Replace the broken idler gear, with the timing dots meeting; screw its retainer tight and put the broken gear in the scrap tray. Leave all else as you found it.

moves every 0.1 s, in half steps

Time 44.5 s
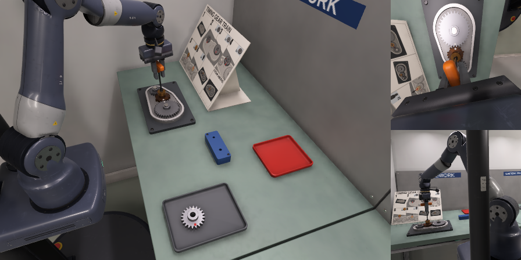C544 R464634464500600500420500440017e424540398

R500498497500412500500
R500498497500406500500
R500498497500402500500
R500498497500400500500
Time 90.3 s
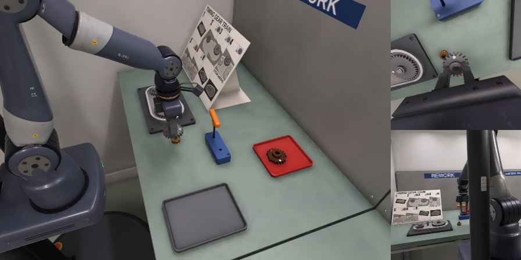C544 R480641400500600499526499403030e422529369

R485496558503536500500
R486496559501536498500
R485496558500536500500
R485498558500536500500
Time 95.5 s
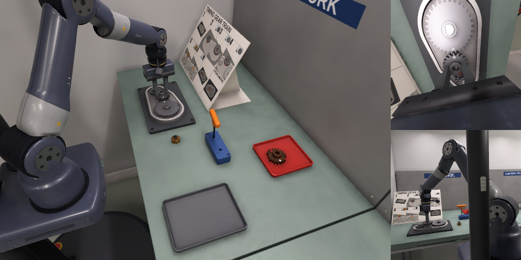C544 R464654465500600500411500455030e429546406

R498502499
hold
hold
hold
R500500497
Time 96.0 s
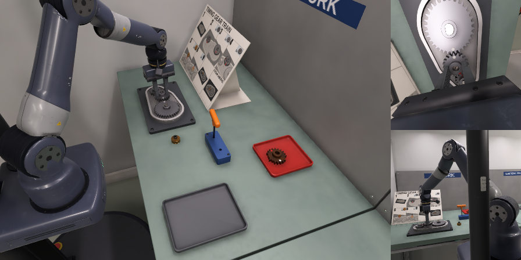C544 R464654465500600500411500455030e429546406

R500502497
R500504497
R498502499
R498502499
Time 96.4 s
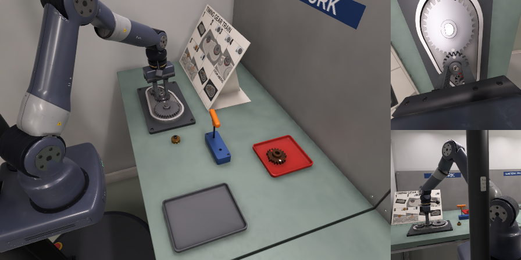C544 R464656465500600500411499455030e429546406

R498502499
R498502499
hold
hold
R498500499
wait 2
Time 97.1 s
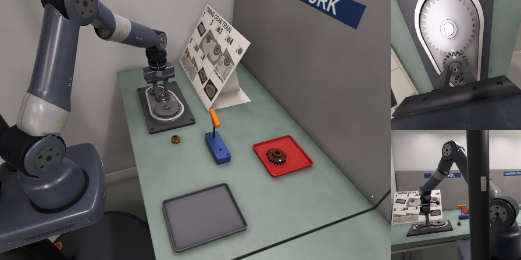C544 R464657465500600500411500455030e429547407

R498502499500500500517
hold
hold
hold
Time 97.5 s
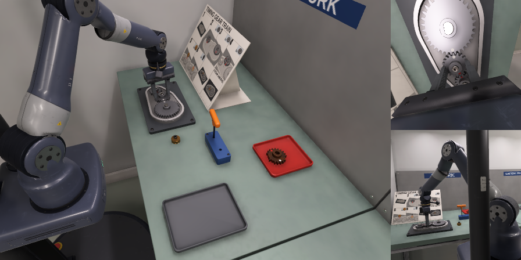C544 R463657465500600500411500455045e429547407

hold
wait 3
R500492497
R500484497
R501474498
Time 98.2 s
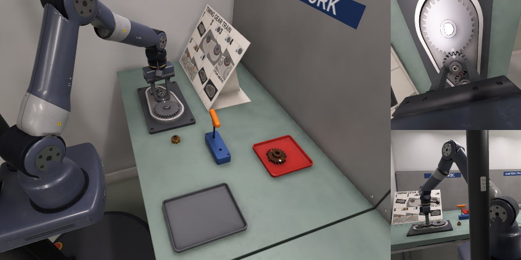C544 R463656465500600500411500455047e429546406

R501464496500498500500
R505458484500490500500
R508460469500480500500
R513476455500472500500
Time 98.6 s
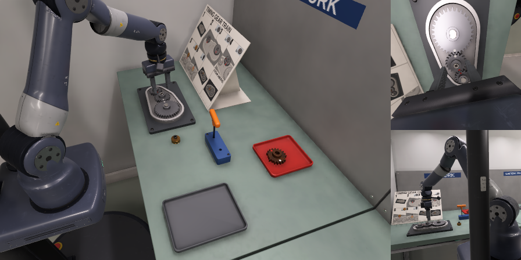C544 R464648462500600500413500450047e427542401

R516492445500466500500
R518500441500464500500
R516502440500464500500
R516500440500464500500
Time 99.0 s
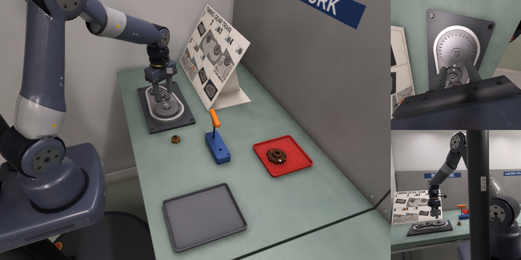C544 R468647449500600500432500427047e427539394

R516500440500466500500
R518502439500466500500
R516502437500464500500
R515502439500464500500
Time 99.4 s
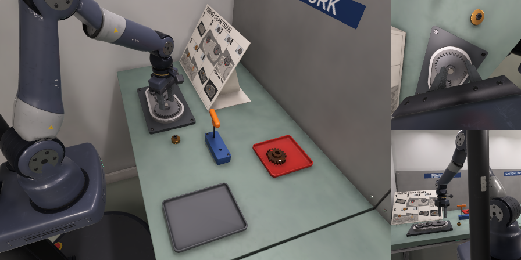C544 R472647436500600500453500411047e428536387

R516502440500464500500
R516502440498462499500
R515500442498464499500
R518500441500466500500
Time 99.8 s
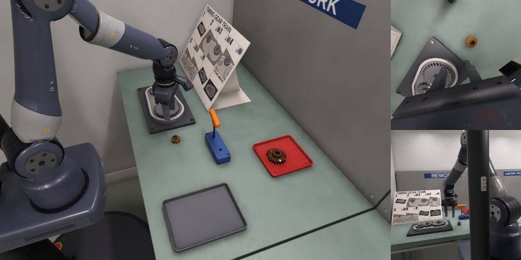C544 R476648425500600500477500403047e428534381

R519502440500464500500
R517510443500464500500
R515520449500466500500
R509542464498472499500
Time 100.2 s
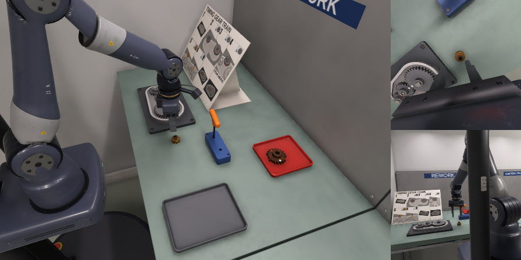C544 R480651411500600501507501400047e430533377

R504556481498480499500
R500554493500486500500
R501542498500492500500
R500530500
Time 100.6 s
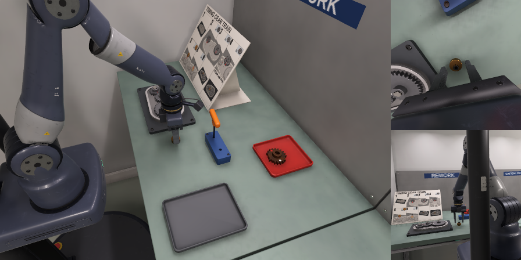C544 R481662409500600500519500402047e437537381

R498518499500498500500
R497508498
R498504499
hold
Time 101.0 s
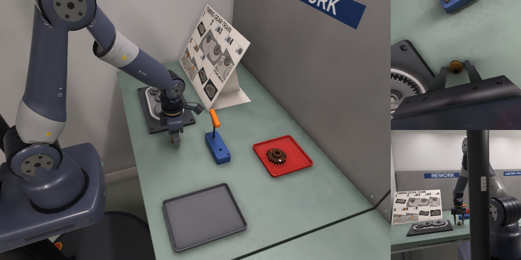C544 R480665409499600500519500402047e438538382

hold
hold
R500500497500500500460
R500500497500500500460
R498500499500500500460
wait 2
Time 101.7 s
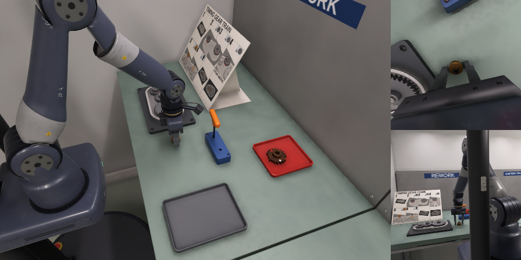C544 R480665409500600500519500402039e438538382

R501498498501500498460
R501498498501500498466
R498498499
hold
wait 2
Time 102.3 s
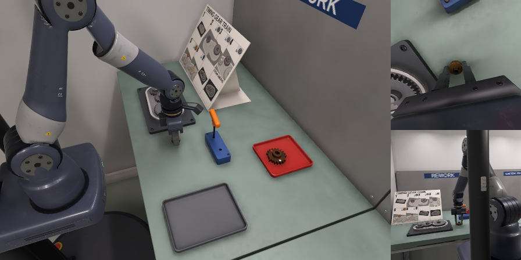C544 R480665409500600500519500402031e438538382

R500492497500498500500
R500486497
R500474500500498500500
R500462500500496500500
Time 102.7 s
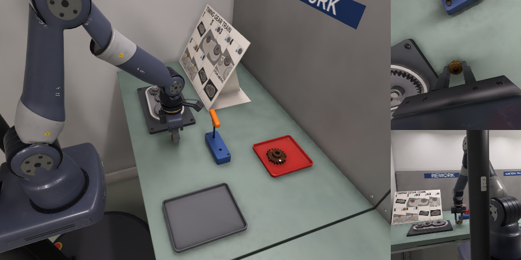C544 R481661409500600500521500402031e436537381

R498448499500494500500
R499440502500492500500
R494440518500482500500
R487448535499474502500
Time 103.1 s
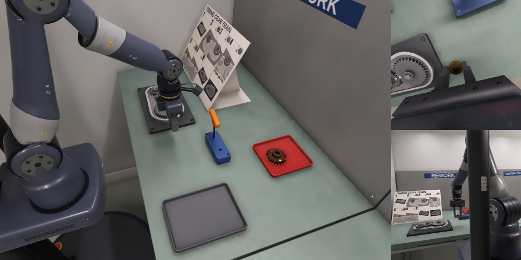C544 R480649412500600500532500405031e429533377

R482468551499468502500
R481486560500464500500
R481494563500464500500
R481496563502464501500
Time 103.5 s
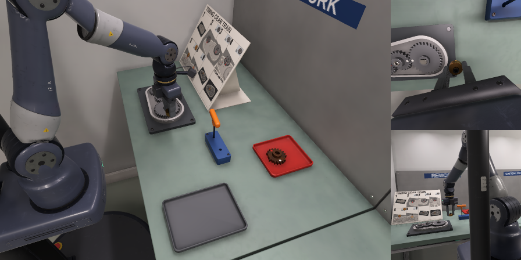C544 R475645425500600499555499417031e427533381

R481498563502464501500
R480498562503464500500
R480496562501464498500
R478496563500464500500
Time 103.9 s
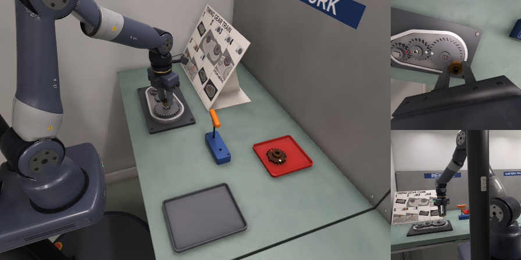C544 R471645440500600499576499435031e427535387

R480498562502464501500
R481498563502464501500
R480498562500464500500
R479498559500466500500
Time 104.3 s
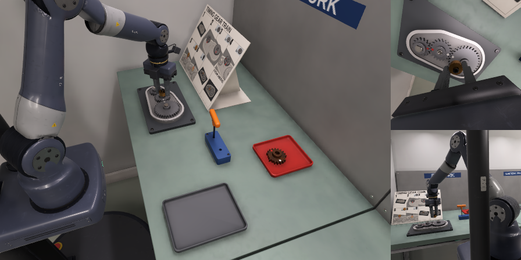C544 R467645454500600499591500459031e427539395

R480498557502466501500
R484502553502468501500
R488514536500478500500
R495526516501488498500
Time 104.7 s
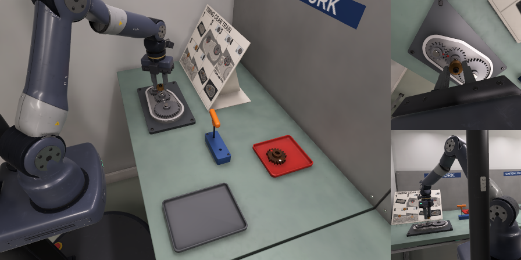C544 R464647464500600499597500478031e427543402

R498526503503494500500
R500518497
R501508498500500500500
R500504497
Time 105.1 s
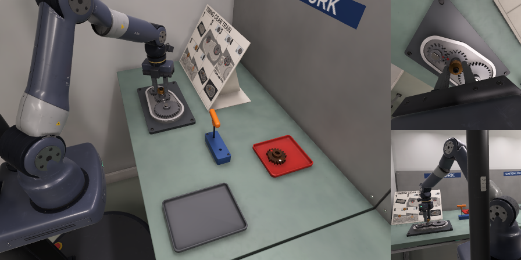C544 R464651464500600500598500479031e428544404

hold
R500500497
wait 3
R501498498
R501500498
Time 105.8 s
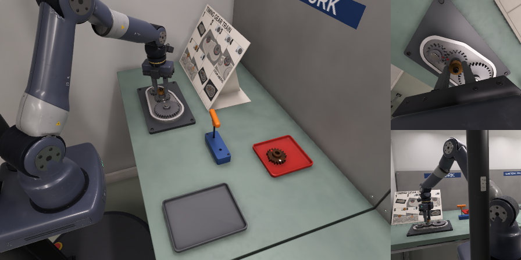C544 R464652464500600500598500479031e428545405

hold
R498502499
R500504497
R501504498
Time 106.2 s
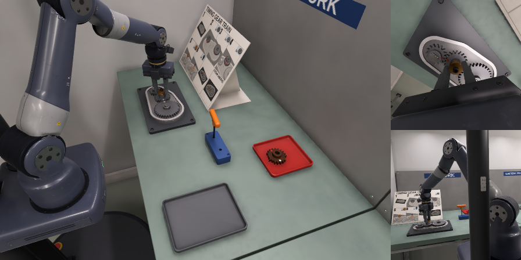C544 R464653464500600500598500479031e428545405

R501502498
R498502499
hold
hold
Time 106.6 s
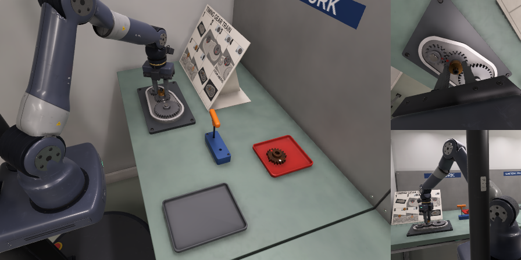C544 R464653464500600500598500479031e428545405

R500500497
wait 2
R500500497500498500515
hold
R500500497500500500500
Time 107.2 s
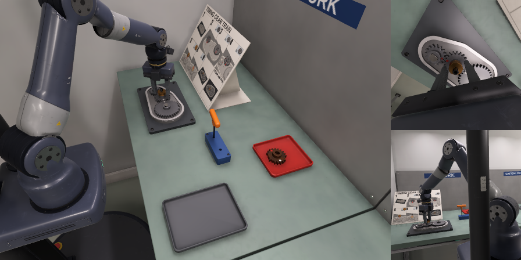C544 R464654464500600500598500480046e428546405

hold
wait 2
R500492500
R500484500
R498470499
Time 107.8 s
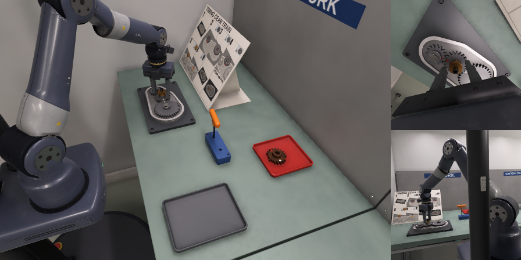C544 R464652465500600500598500480046e428545405

R500456497500498500500
R504444491500496500500
R513440482500494500500
R530452462500492500500
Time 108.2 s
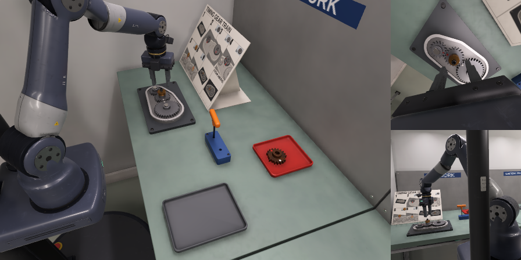C544 R465641463500600500599500483046e426541400

R547470443500488500500
R555482431500486500500
R555484431500488500500
R555484431500488500500
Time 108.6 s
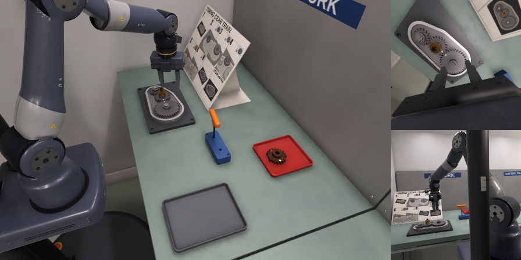C544 R477636450500600500600500492046e429538392

R555484431500486500500
R558484431500486500500
R558484431498486499500
R556486430498486499500
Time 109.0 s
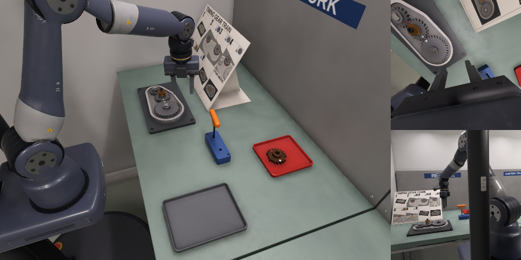C544 R489633435500600500600500503046e432537385

R555486431500488500500
R557486432500488500500
R557486432498486499500
R558486431498486499500
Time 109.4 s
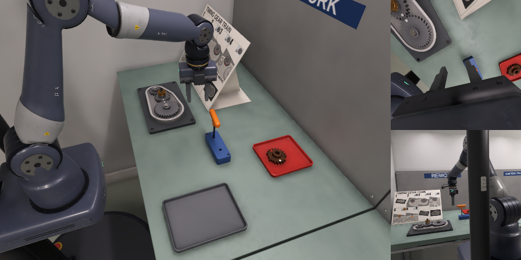C544 R502630420500600500599500513046e437537379

R557490432500488500497
R549512439501488498500
R538538451500490497496
R521562471
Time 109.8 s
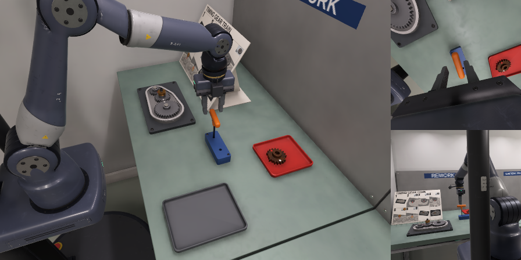C544 R513633407500600500598500522039e443539376

R507572490
R498564499500500500500
R496548499500500500497
R498534499
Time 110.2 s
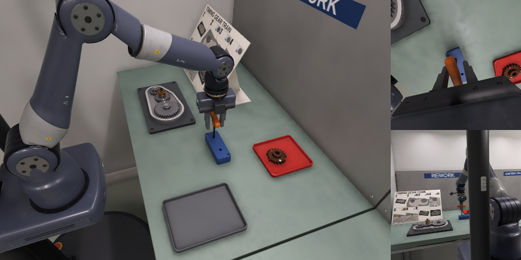C544 R514647406500600500597500523036e448543378

R498520499
R498510499
hold
hold
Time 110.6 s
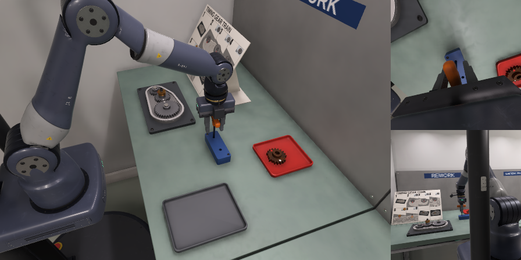C544 R514650406500600500597500523036e450544378

R498498499500500500464
hold
hold
hold
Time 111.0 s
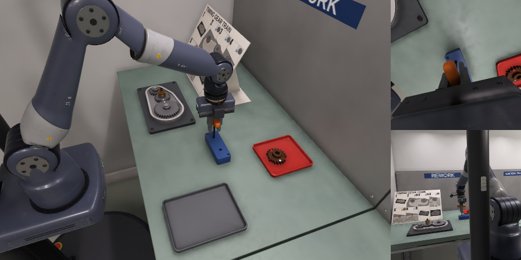C544 R514650406500600500597500523018e450544378

hold
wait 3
R500494497
R498488499
R498478499
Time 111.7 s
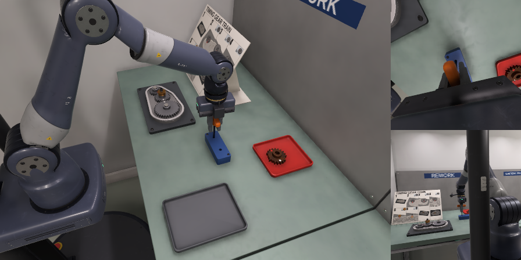C544 R514649406500600500597500523017e449544378

R498468499
R498460499
R498454499
R498448499
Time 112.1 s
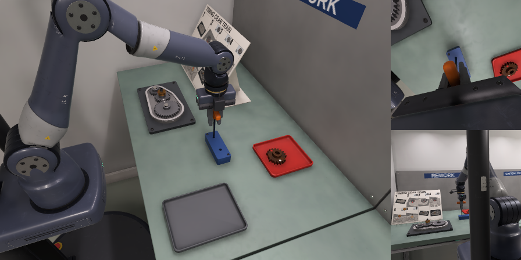C544 R514642406500600500597500523017e446541377

R496446502500498500500
R486454512500488500500
R477464525500480500500
R466476537500472500500
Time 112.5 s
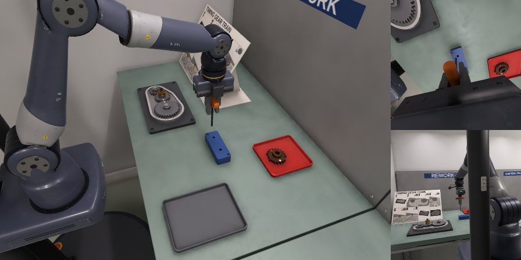C544 R511631409500600500595500530017e441538376

R461488543500468500500
R460496545502466501500
R461496543502466501500
R459496542500466500500
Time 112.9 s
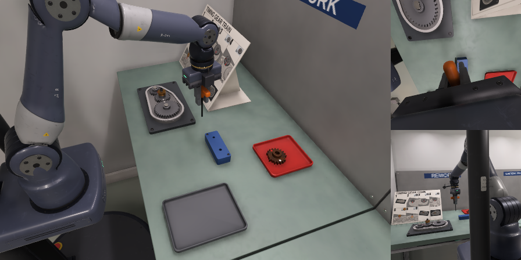C544 R504630418500600500586500551017e437537379

R458496544500466500500
R461496543500468500500
R461494543502466501500
R460494545502466501500
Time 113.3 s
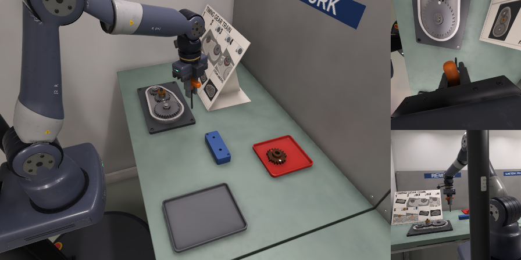C544 R494629429500600500568500573017e433536382

R460494545500466500500
R460494545500466500500
R460494545502466501500
R459496542502468501500
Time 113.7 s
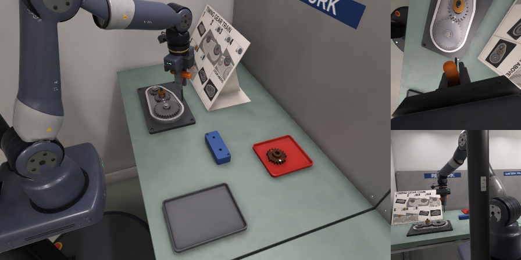C544 R486628438500600499549500587017e429536386

R459496542500468500500
R461496543500466500500
R460496545502466501500
R460494545503466500500
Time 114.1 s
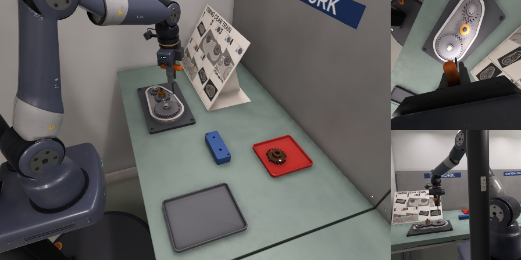C544 R476627449500600500523501597017e427536389

R460494545501466498500
R460498545500468500500
R462506542500472500500
R470514535502480501500
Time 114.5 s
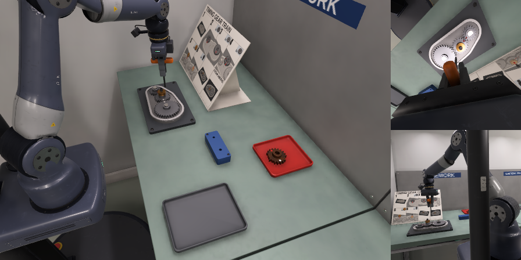C544 R468628460501600500498500600017e424537394

R477520525502490501500
R484518515500496500500
R491512509500498500500
R495504504
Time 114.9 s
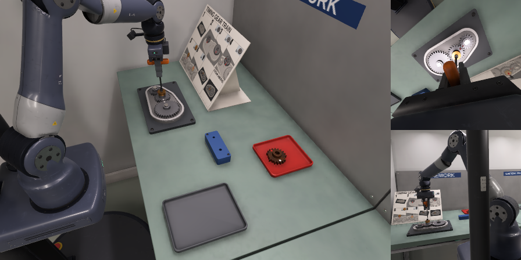C544 R464631464500600500493500600017e424539398

R497502500
hold
hold
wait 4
R501498496
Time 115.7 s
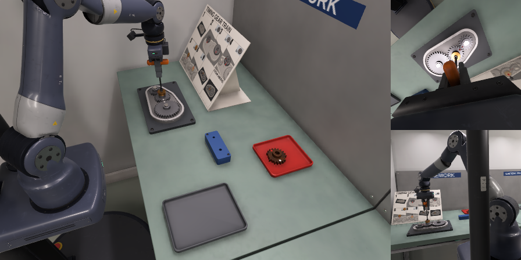C544 R464632465500600500493500600017e424539398

hold
R500498497
R498498499500498500500
hold
R498500496
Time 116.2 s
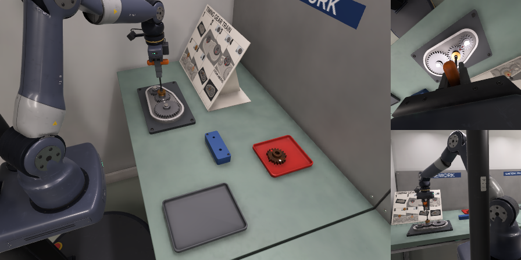C544 R464632464500600500492500600017e424539398

R498502496
hold
R498500499
hold
hold
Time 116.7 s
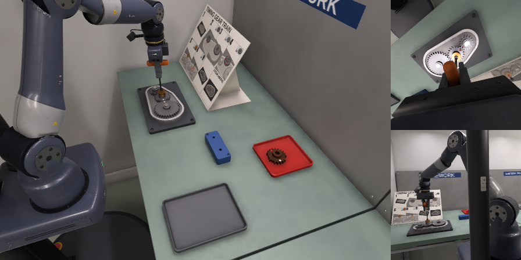C544 R463633464500600500492500600017e424539398

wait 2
R500500500
hold
R500502497
R500502497
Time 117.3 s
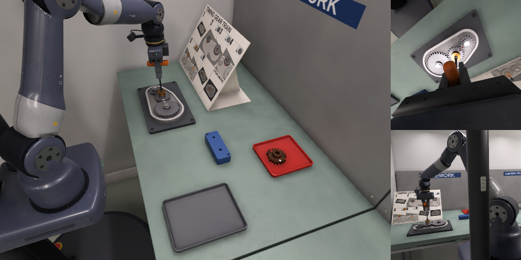C544 R464633465500600500492500600017e424540398

R500504497
hold
R498502499
hold
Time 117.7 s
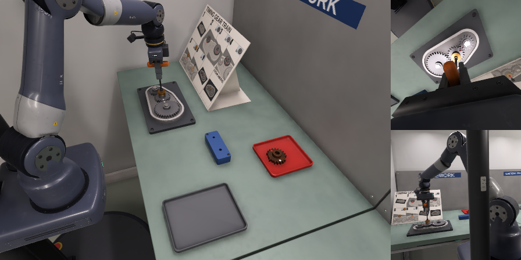C544 R464634465500600499492501600017e424540399

hold
R500500497502502501500
R500500497502506501500
R500500497502510501500
R500500497500514500500
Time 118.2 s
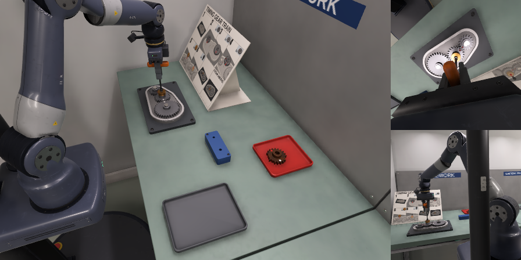C544 R464634465500600500496500600017e424540399

R500500497500526500500
R500500497500540500500
R500502497500556500500
R500502497500568500500
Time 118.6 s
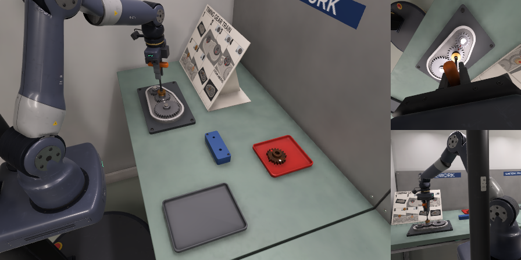C544 R464634465500600500525500597017e424540399

R500502497500578500500
R500502497500584500500
R500502497500588500500
R500502497500588500500
